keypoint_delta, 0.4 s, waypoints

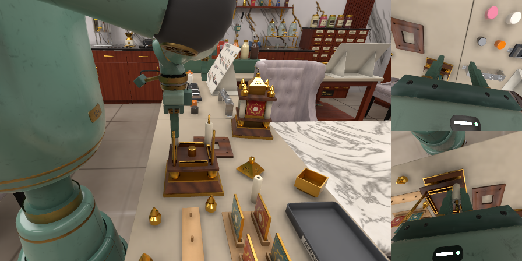R -52 263 525, 0 100 0, -7 0 100, 18. L 36 185 860, 0 100 0, 0 0 100, 59. Base. Camera 386, 1 44 90, 100 -2 0

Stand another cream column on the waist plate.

R500500500501500484499500516 L500500500 B500500500
